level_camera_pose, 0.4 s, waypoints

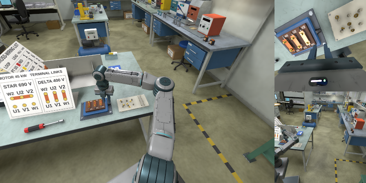R -206 622 580, -1 100 0, 100 1 -5, 23. Base. Camera 722, 0 68 73, 100 0 0
R449655395499600500600501495023 B500500500

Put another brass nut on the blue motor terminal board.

R468659398499600500569500428023
